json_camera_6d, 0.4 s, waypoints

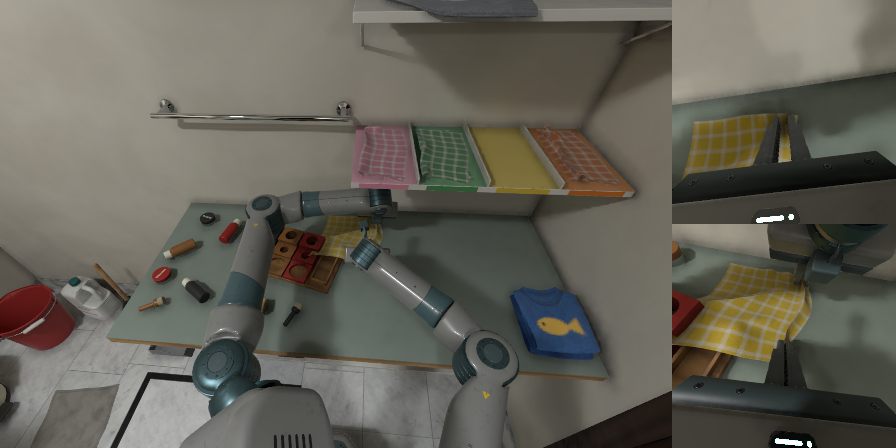R 106 108 1045, 10 11 99, 99 4 -11, 2. L 148 -15 1167, 7 24 97, 100 4 -8, 15. Base. Camera 834, -3 -71 -71
{"right": {"position": [0.106, 0.108, 1.045], "rotation": [0.047, -0.994, 0.101, 0.994, 0.037, -0.106], "gripper": 0.002}, "left": {"position": [0.148, -0.015, 1.167], "rotation": [0.060, -0.971, 0.231, 0.996, 0.041, -0.083], "gripper": 0.015}, "base": [0.000, 0.000, 0.000]}

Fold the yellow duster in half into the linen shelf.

{"right": {"position": [0.104, 0.110, 1.047], "rotation": [0.049, -0.993, 0.108, 0.994, 0.038, -0.100], "gripper": 0.001}, "left": {"position": [0.137, -0.012, 1.171], "rotation": [0.066, -0.970, 0.236, 0.996, 0.050, -0.075], "gripper": 0.007}, "base": [0.000, 0.000, 0.000]}
